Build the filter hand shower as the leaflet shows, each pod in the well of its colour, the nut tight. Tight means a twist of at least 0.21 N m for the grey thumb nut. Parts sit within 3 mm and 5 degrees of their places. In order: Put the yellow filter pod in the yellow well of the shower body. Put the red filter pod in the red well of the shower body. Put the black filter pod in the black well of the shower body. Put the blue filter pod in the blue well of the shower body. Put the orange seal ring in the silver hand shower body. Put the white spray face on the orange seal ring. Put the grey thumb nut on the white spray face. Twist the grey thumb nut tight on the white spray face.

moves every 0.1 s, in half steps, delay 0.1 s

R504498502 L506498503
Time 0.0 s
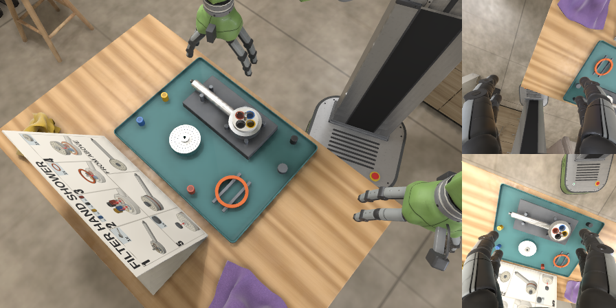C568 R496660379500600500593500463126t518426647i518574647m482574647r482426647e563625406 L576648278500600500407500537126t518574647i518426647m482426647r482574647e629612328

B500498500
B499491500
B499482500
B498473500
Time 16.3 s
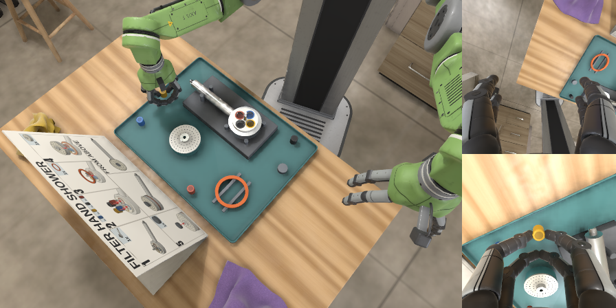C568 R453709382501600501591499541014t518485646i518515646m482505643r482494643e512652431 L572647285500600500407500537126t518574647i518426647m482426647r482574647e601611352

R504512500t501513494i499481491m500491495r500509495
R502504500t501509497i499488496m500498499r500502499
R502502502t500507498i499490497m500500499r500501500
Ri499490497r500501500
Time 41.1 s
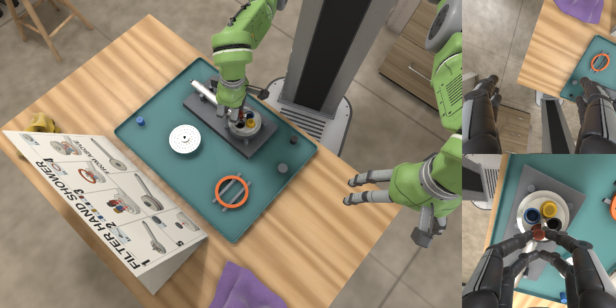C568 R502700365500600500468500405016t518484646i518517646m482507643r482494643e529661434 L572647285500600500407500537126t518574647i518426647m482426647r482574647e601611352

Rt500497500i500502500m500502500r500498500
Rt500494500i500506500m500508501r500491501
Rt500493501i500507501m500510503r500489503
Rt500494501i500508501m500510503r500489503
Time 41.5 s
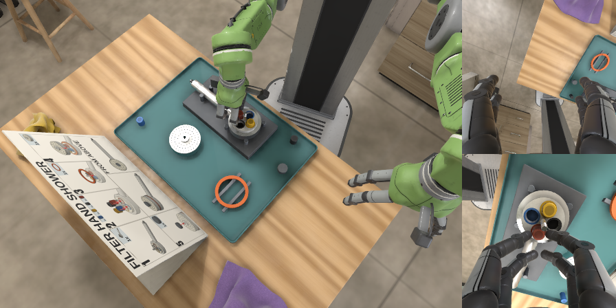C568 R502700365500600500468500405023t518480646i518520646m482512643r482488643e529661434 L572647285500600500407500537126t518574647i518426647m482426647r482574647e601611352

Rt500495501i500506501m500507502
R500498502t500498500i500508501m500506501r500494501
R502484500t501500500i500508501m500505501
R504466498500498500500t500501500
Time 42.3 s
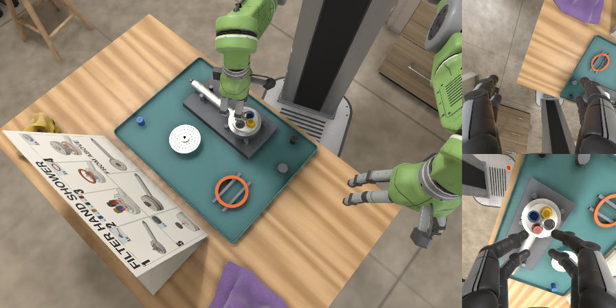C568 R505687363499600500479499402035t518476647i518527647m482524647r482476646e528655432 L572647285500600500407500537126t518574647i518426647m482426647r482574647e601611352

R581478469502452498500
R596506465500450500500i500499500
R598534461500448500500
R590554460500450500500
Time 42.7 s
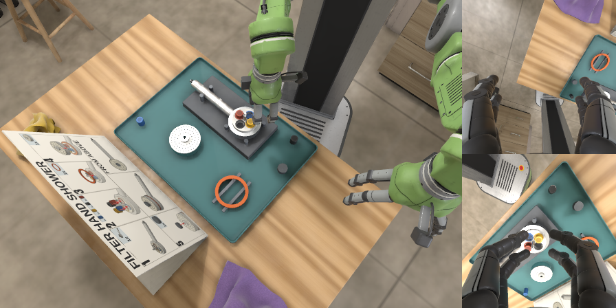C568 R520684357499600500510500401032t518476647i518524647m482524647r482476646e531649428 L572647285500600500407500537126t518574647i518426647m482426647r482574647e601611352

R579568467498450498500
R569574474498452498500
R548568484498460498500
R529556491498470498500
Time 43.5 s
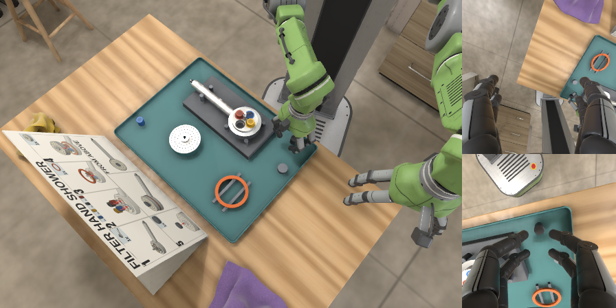C568 R541707348500600500558500419032t518476647i518524647m482524647r482476646e536659423 L572647285500600500407500537126t518574647i518426647m482426647r482574647e601611352

Re500464502
R498500502500500500500
hold
hold
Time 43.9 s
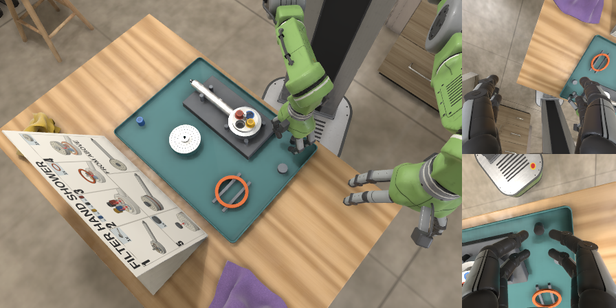C568 R541707348500600500558500419032t518476647i518524647m482524647r482476646e536660424 L572647285500600500407500537126t518574647i518426647m482426647r482574647e601611352

hold
R500512502e501516494
R500524502e500518498
R500526502
R500518500t500503500i500497500m500497500r500502501
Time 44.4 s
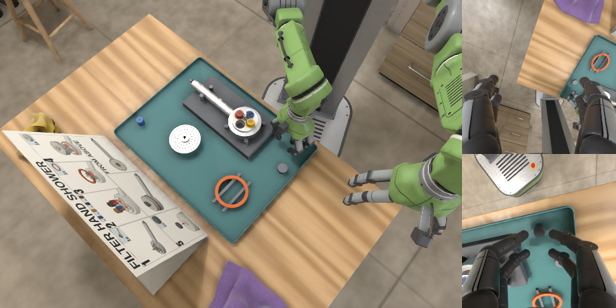C568 R541710348500600500558500419032t518476647i518524647m482524647r482476646e536662423 L572648285500600501407500537126t518574647i518426647m482426647r482574647e601612352

R500514502t500509500i500491500m500492500r500507501
R502506502t500513500i500488500m500488500r500511500
Rt500502499i500497499m500497499r500503499
Rt500506497i500490496m500490496r500510496
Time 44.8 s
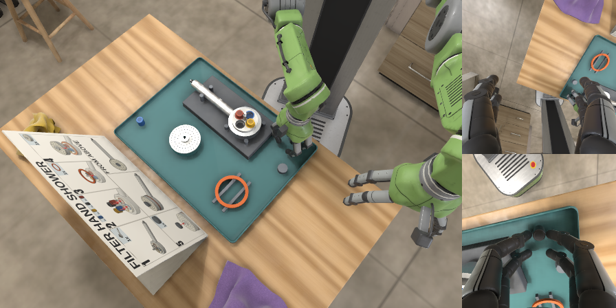C568 R541713348500600500558500419018t518484647i518518647m482517647r482481647e536663424 L572647285500600500407500537126t518574647i518426647m482426647r482574647e601611352

Rt500512494i500482492m500484493r500516493
Rt500517493i500477490m500479491r500522491
Rm500485493r500515493
Rr500512495
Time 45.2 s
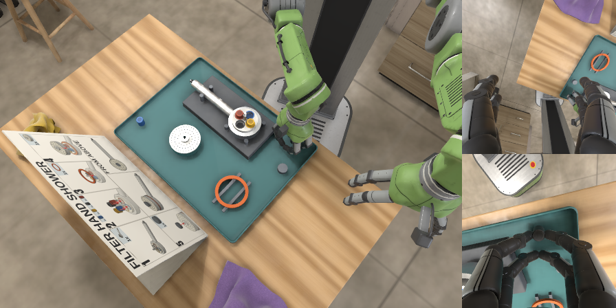C568 R541713347500600500558500419014t518485646i518515646m482505642r482494642e536663424 L572647285500600500407500537126t518574647i518426647m482426647r482574647e601611352

R500496502
R498476502
R498452502
R492422503500498500500
R485400507502494500500
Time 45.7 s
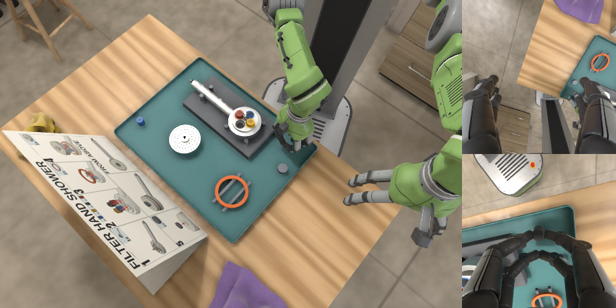C568 R540708347500600499558500419014t518485646i518515646m482505642r482494643e536662423 L572647285500600500407500537126t518574647i518426647m482426647r482574647e601611352

R475386508500492500500
R465388509500490500500
R445392511502490500500
R426402513502490500500
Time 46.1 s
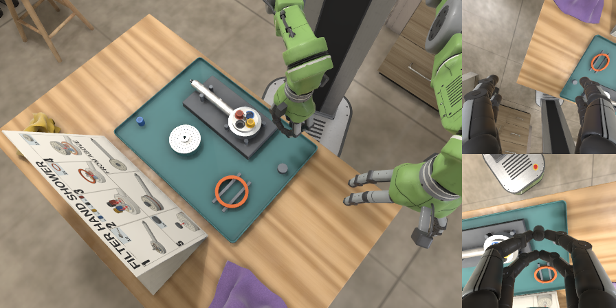C568 R537689348500600499562499421014t518485646i518515646m482505642r482494643e535652421 L572647285500600500407500537126t518574647i518426647m482426647r482574647e601611352

R412426516502490500500
R406456517502490502500
R408498517502492502500
R416536516502492502500
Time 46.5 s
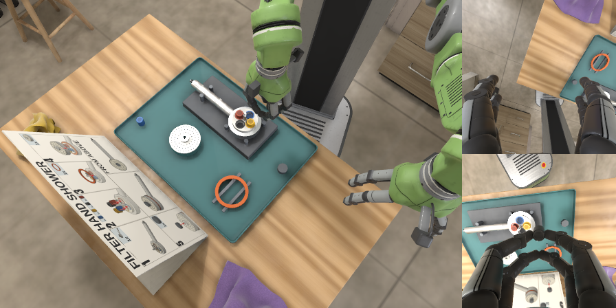C568 R518671351500600499568499427014t518485646i518515646m482505642r482494643e530637422 L572647285500600500407500537126t518574647i518426647m482426647r482574647e601611352

R437574512502490502500
R457598510500492502500
R479594506500494500500
R494576501
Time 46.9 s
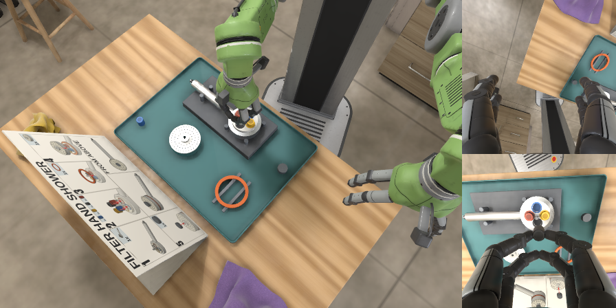C568 R504684353500600500572500431014t518485646i518515646m482505642r482494643e526646423 L572647285500600500407500537126t518574647i518426647m482426647r482574647e601611352

R500552500498500502500
R504530502
R504512502
hold
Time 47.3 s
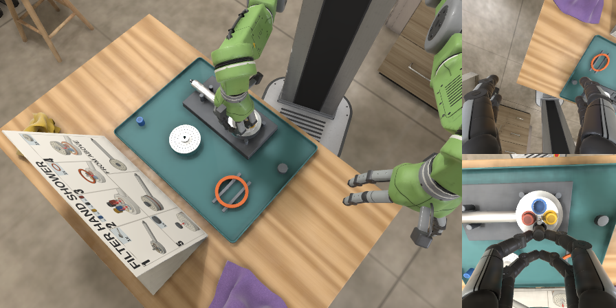C568 R503696353500600500573500432014t518485646i518515646m482505642r482494643e526653424 L572647285500600500407500537126t518574647i518426647m482426647r482574647e601611352

R502500502
hold
R502500502
hold
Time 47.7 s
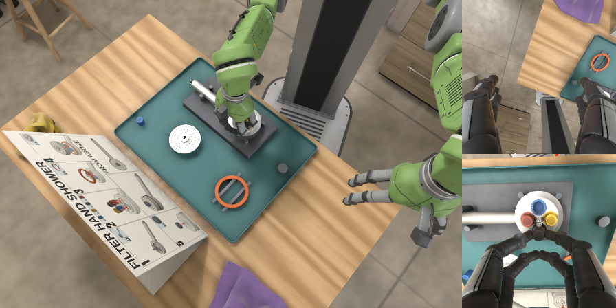C568 R503697353500600500573500432014t518485646i518515646m482505642r482494643e527654425 L572647285500600500407500537126t518574647i518426647m482426647r482574647e601611352

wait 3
R502500502
R502502502
R502504500
hold
R500504502
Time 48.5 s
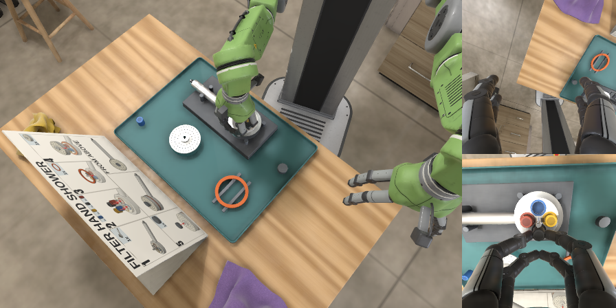C568 R503698353500600500573500432014t518485646i518515646m482505642r482494643e527654425 L572647285500600500407500537126t518574647i518426647m482426647r482574647e601611352

R500504502
R500504502
R502504502
R502506502
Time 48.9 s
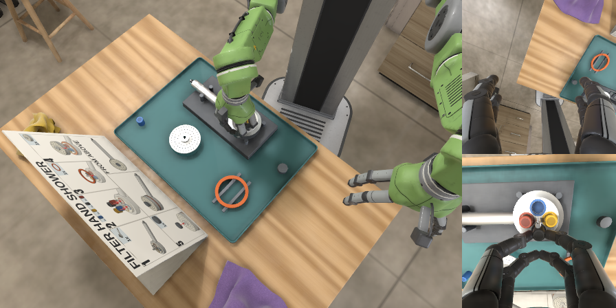C568 R503699353500600500573500432014t518485646i518515646m482505642r482494643e527655425 L572647285500600500407500537126t518574647i518426647m482426647r482574647e601611352

R502506502
R502504502
R500504502
R500504502
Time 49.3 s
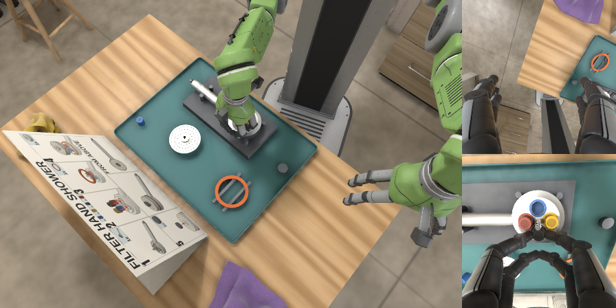C568 R503700353500600500573500432014t518485646i518515646m482505642r482494643e527655425 L572647285500600500407500537126t518574647i518426647m482426647r482574647e601611352

hold
hold
R500502502t500508497i500489496m500494497r500506497
R500502502500502500500t500501500i500499500m500499500r500501500
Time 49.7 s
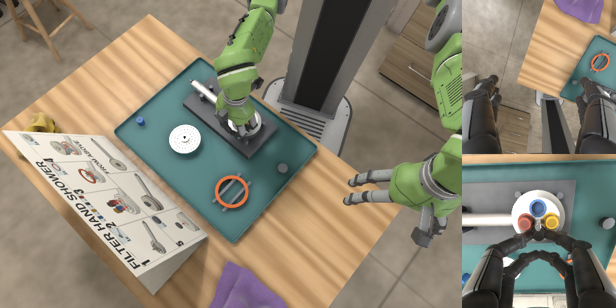C568 R503701353500600500573500432014t518485646i518515646m482505642r482494643e527655425 L572647285500600500407500537126t518574647i518426647m482426647r482574647e601611352

Rt500499500i500501500m500501500r500499500
Rt500498500i500501500m500501500r500498500
Rt500497500i500502500m500502500r500498500
Rt500497500i500503500m500502500r500497500
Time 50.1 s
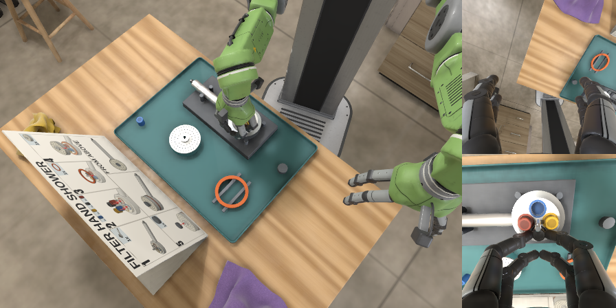C568 R503701353500600500572500431016t518484646i518517646m482507643r482492643e527655425 L572647285500600500407500537126t518574647i518426647m482426647r482574647e601611352

Rt500493501i500506501m500509502r500491502
Rt500492501i500508501m500511502r500489502
Rt500491502i500509502m500511503r500490503
Rt500491502i500510502
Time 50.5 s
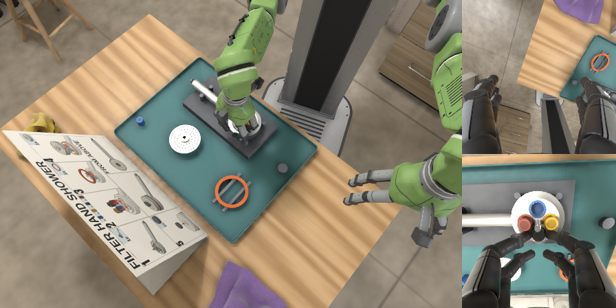C568 R504701353500600500572500431021t519481645i518518645m482516644r482483645e527655425 L572647285500600500407500537126t518574647i518426647m482426647r482574647e601611352

Rt500491502i500510502m500504502r500496501
Rt500491502i500510502
R496498502t499489502i500512502m500504500r500497500
R494482501t499488502i500513502m500503500r500497500
R484464502500496502500t499487502i500513502
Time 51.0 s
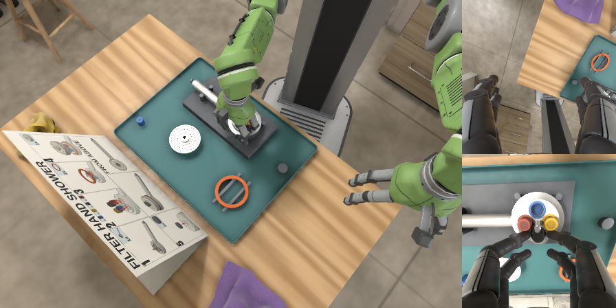C568 R504701353500600500573500431026t519479646i518521645m482521647r482478646e527655425 L572647285500600500407500537126t518574647i518426647m482426647r482574647e600611352

R457454504500480500500t500501500i500501500
R429458509500460500500t500507499i500494499
R404474513500442500500i500492499
R386490513500428500500
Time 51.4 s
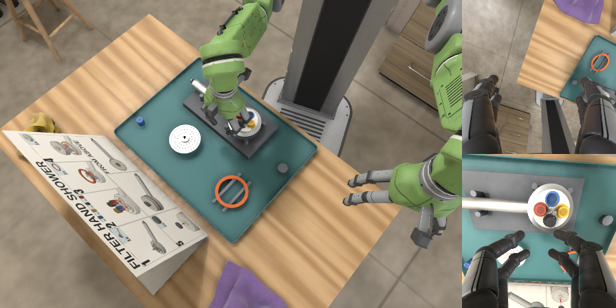C568 R495693354500600500582500442042t518472647i518530647m482524647r482476646e524650423 L572647285500600500407500537126t518574647i518426647m482426647r482574647e600611352

R382506515500424500500i500497500
R386516517500422502500
R388522520500422502500
R387524522498422502500
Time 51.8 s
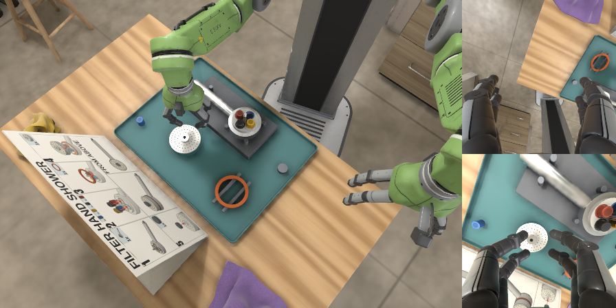C568 R474693356501600500599499485033t518475646i518525646m482524647r482476646e514645419 L572647285500600500407500537126t518574647i518426647m482426647r482574647e601611352

R389530524498422502500
R393534524498424504500
R412538520498434504500
R437540512498448502500
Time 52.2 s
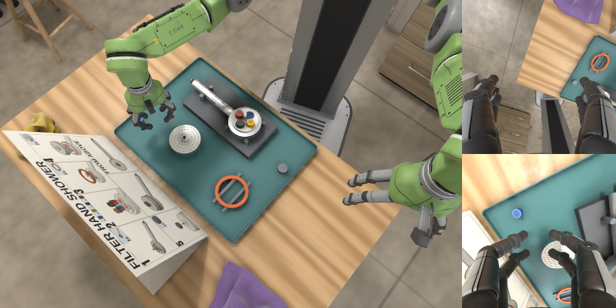C568 R447700361501600500588499548033t518475646i518524647m482524647r482476646e501642416 L572647285500600500407500537126t518574647i518426647m482426647r482574647e601611352

R463532507500470502500
R486522503500488504500
R498510500
R504504500
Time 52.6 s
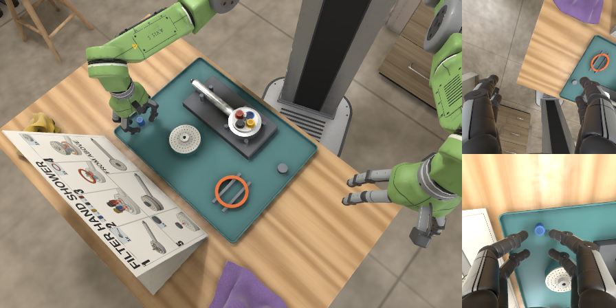C568 R437707363501600501573499568033t518475646i518524647m482524647r482476646e495641414 L572647285500600500407500537126t518574647i518426647m482426647r482574647e601611352

hold
R504500502
hold
hold
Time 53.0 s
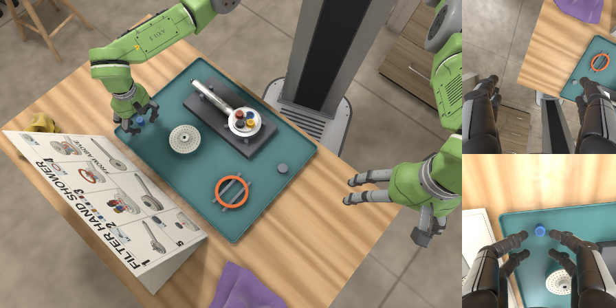C568 R437708363500600500573500568033t518475646i518524647m482524647r482476646e495641414 L572647285500600500407500537126t518574647i518426647m482426647r482574647e601611352

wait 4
R504496500
hold
hold
hold
R504510502
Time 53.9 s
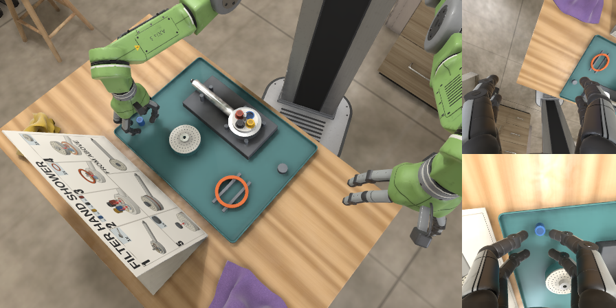C568 R438708362500600500573500568033t518475646i518524647m482524647r482476646e495641414 L572647285500600500407500537126t518574647i518426647m482426647r482574647e601611352

R506520503
R506522503
R504516502t501502500i500497500m500497500r500502500
R504510502t501508500i500492500m500492500r500508500
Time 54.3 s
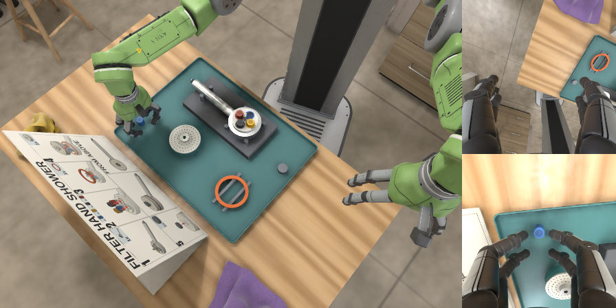C568 R438711362500600500573500568033t518475646i518524647m482524647r482476646e496642415 L572647285500600500407500537126t518574647i518426647m482426647r482574647e601611352

R502504504t500512500i500488500m500488500r500511500
R502500502t500511500i500489500m500490500r500511500
Rt500504499i500493498m500493498r500506498
Rt500508496i500486494m500488495r500511495
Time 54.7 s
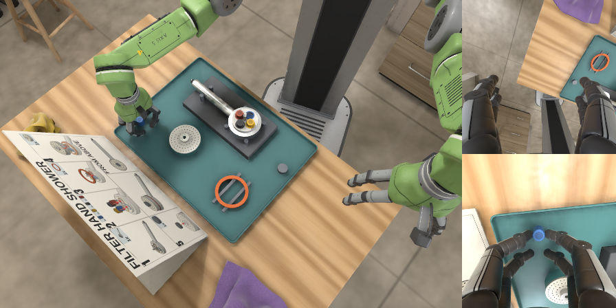C568 R438713363500600500573500568016t518484647i518516647m482514647r482485647e496643415 L572647285500600500407500537126t518574647i518426647m482426647r482574647e601611352

Rt500514493i500478489m500482491r500517491
Ri500478489m500484491r500516492
Rt500517493i500477489m500486493r500514494
R504494502i500477490
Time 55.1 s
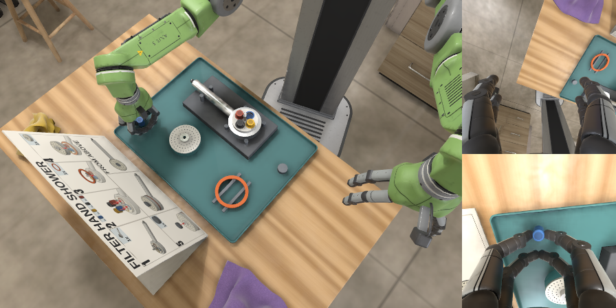C568 R438713363500600500573500568014t519485646i518515646m482505643r482493643e496643415 L572647285500600500407500537126t518574647i518426647m482426647r482574647e601611352

R508478503500498500500m500487494
R518458504500494500500
R542438502500482500500
R568428500500468500500
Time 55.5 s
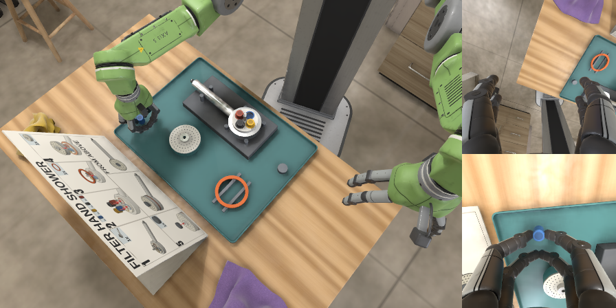C568 R439709363500600500572500569014t519485646i518515646m482505643r482494643e497643416 L572647285500600500407500537126t518574647i518426647m482426647r482574647e601611352

R591428499500450500500
R604434500500438498500
R610438504502432498500
R610444506502430498500
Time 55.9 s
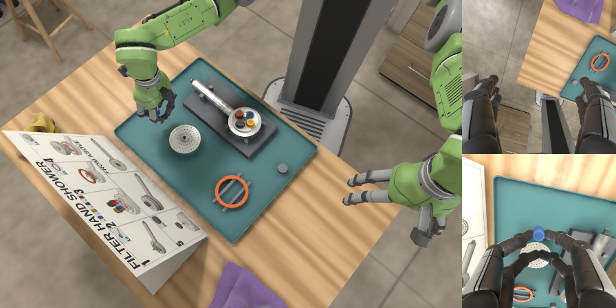C568 R457695363499600499546501589014t519485646i518515646m482505643r482494643e509641421 L572647285500600500407500537126t518574647i518426647m482426647r482574647e601611352

R614450507502428498500
R618458507502430498500
R622466509502430498500
R623474514502430498500
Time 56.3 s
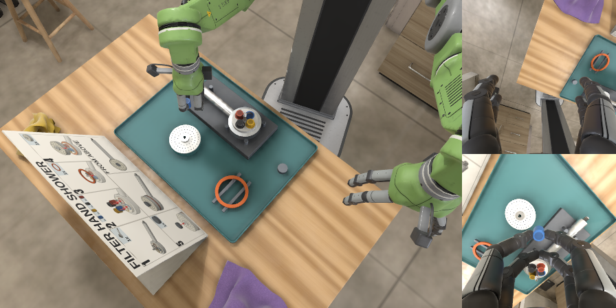C568 R480684364499600499497501600014t519485646i518515646m482505643r482494643e521637429 L572647285500600501407500537126t518574647i518426647m482426647r482574647e600611352

R621488517502428498500
R615504517502430498500
R600530509502438498500
R580552504502448496500
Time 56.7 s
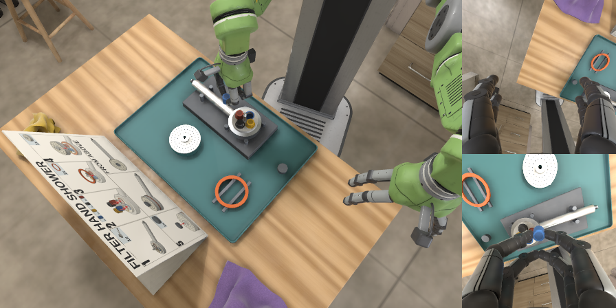C568 R505681367498600500448500586014t519485646i518515646m482505643r482494643e531636438 L572647285500600500407500537126t518574647i518426647m482426647r482574647e600611352

R550562501500464496500
R524558502500482498500
R510542503
R504526504498498500500
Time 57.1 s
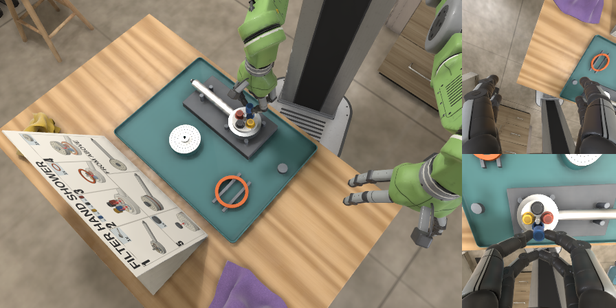C568 R517693367500600501427499569014t519485646i518515646m482505643r482494643e533641441 L572647285500600500407500537126t518574647i518426647m482426647r482574647e600611352

R502512504
hold
hold
R500502502
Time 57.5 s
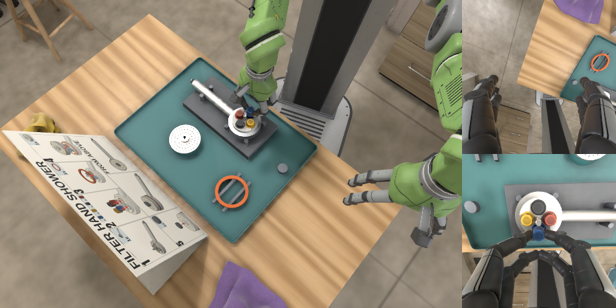C568 R517696367500600500427500568014t519485646i518515646m482505643r482494643e533643442 L572647285500600500407500537126t518574647i518426647m482426647r482574647e600611352

hold
hold
hold
hold
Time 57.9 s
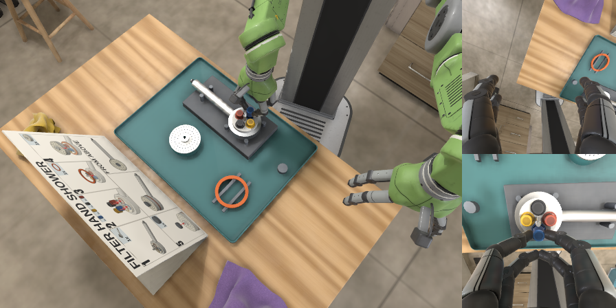C568 R517697367500600500427500568014t519485646i518515646m482505643r482494643e533644442 L572647285500600500407500537126t518574647i518426647m482426647r482574647e600611352

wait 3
R500500502
hold
hold
R500498502
hold
hold
R500502502
R500506502
R500506502
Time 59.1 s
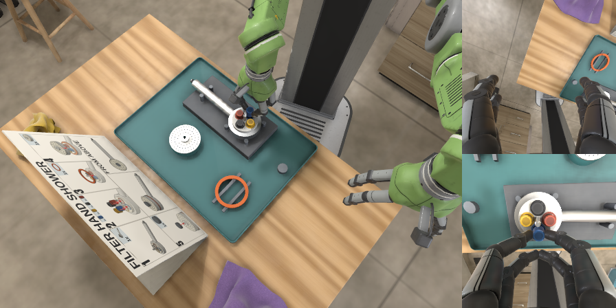C568 R517697367500600500427500568014t519485646i518515646m482505643r482494643e533644442 L572647285500600500407500537126t518574647i518426647m482426647r482574647e600611352

hold
R502502502
R504504504
R502506502
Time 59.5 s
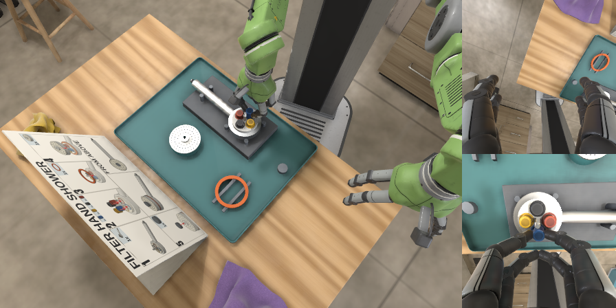C568 R517698367500600500427500568014t519485646i518515646m482505643r482494643e533644443 L572647285500600500407500537126t518574647i518426647m482426647r482574647e600611352

R502508502
R500506502
R500506502
R500506502
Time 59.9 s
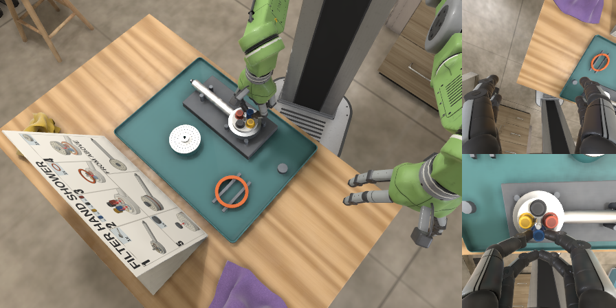C568 R517700367500600500427500568014t519485646i518515646m482505643r482494643e533645443 L572647285500600500407500537126t518574647i518426647m482426647r482574647e600611352

R502506502
hold
hold
R502504502t500512495i500482492m500490495r500510495
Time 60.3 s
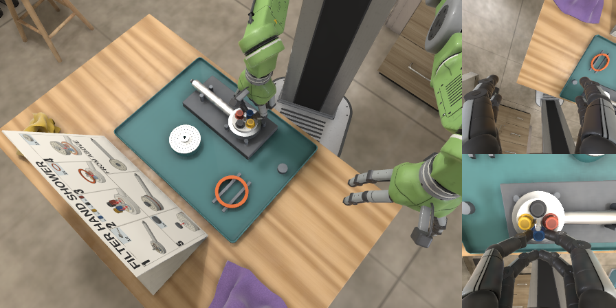C568 R517701367500600500427500568014t519485646i518515646m482505643r482494643e533645443 L572647285500600500407500537126t518574647i518426647m482426647r482574647e600611352

R502504502500502498500t500504499i500494498m500496499r500503499
Rt500499500i500501500m500501500r500499500
Rt500499500i500501500m500501500r500499500
Rt500498500i500501500m500502500r500499500
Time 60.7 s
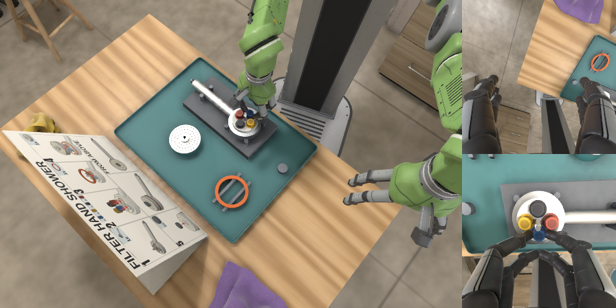C568 R517701367500600499427500569017t519484647i518517647m482506644r482492644e533645443 L572647285500600500407500537126t518574647i518426647m482426647r482574647e600611352

Rt500498500i500502500m500502500r500498500
Rt500494500i500506500m500508501r500492501
Rt500492500i500507500m500511502r500490502
Rt500492500i500508500m500511502r500490502
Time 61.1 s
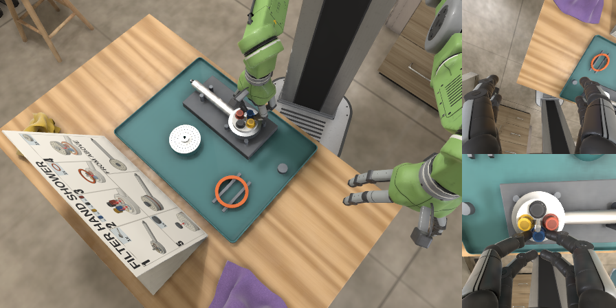C568 R517701367500600500427500569020t519482646i518518646m482511644r482488644e533645443 L572647285500600500407500537126t518574647i518426647m482426647r482574647e600611352

R502498502t500492501i500507501m500508502r500493502
R502480500t500486501i500514502m500510501r500490501
R500462496t500479501i500521502m500514501r500486501
R494448477500496502500t500482500i500519500m500518500r500482500e493488467
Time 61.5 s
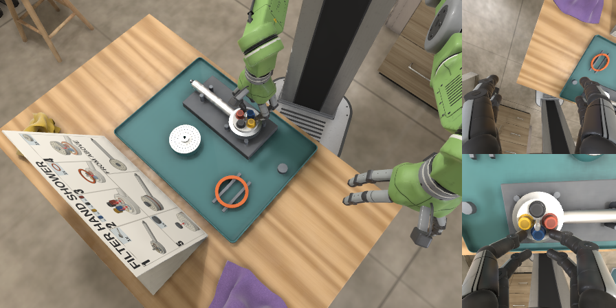C568 R517698367500600500427501569040t519471646i518527647m482523647r482477646e533645442 L572647285500600500407500537126t518574647i518426647m482426647r482574647e600611352

R486448458500492500500t500486500i500515500m500519500r500481500e487486445
R475462429500486500500t500488500i500514500m500519500r500481500
R468484409500482500500t500486500i500515500m500519500r500481500
R468506396500482500500i500512500m500515500r500485500
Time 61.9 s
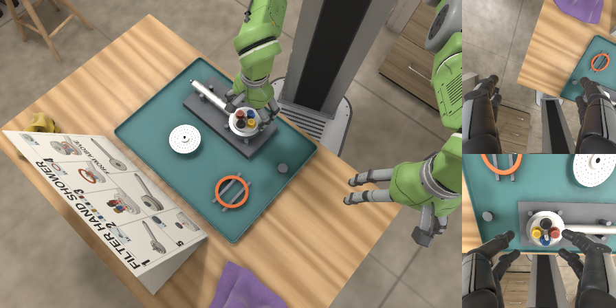C568 R513690356500600500422500563079t519452646i518547647m482545647r482455647e531642432 L572647285500600500407500537126t518574647i518426647m482426647r482574647e600611352

R468520396498482500500
R467532400498482502500
R469540401496482502500
R473548405496482500500
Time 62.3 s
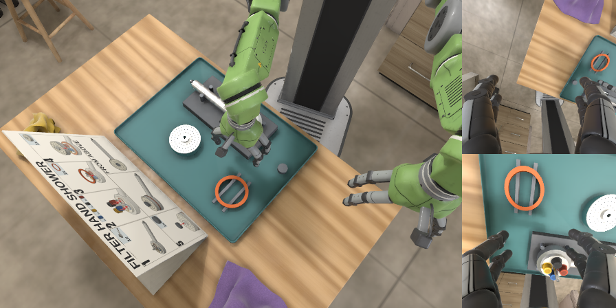C568 R506695333500600502415499552097t519443646i518556647m482557647r482444647e525639410 L572648285500600500407500537126t518574647i518426647m482426647r482574647e601612352

R476552413496482500500
R482546432496484502500
R488536453494488501500
R492526473
